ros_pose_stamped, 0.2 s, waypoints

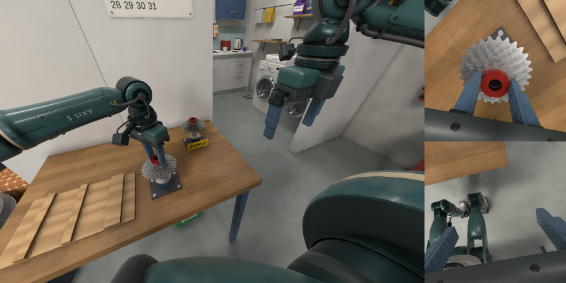R 279 -309 300, 0 0 -100, 0 -100 0, 110. L 481 -13 147, 0 0 -100, 80 60 0, 38. Base. Camera 107 -36 468, 71 -33 -62, -42 -91 0
right_pose: {position: {x: 0.2792, y: -0.3091, z: 0.2997}, orientation: {x: 1.000, y: -0.001, z: 0.000, w: 0.000}}
right_gripper: {position: 0.1100}
left_pose: {position: {x: 0.4806, y: -0.0126, z: 0.1469}, orientation: {x: -0.449, y: -0.893, z: 0.001, w: 0.000}}
left_gripper: {position: 0.0378}
base: {forward: 0.0000, left: 0.0000, turn_left: 0.000}

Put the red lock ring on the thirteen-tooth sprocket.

right_pose: {position: {x: 0.2792, y: -0.3092, z: 0.2995}, orientation: {x: 1.000, y: -0.001, z: 0.000, w: 0.000}}
left_pose: {position: {x: 0.4815, y: -0.0131, z: 0.1489}, orientation: {x: -0.449, y: -0.893, z: 0.001, w: 0.000}}
left_gripper: {position: 0.0505}
base: {forward: -0.0001, left: 0.0001, turn_left: 0.000}
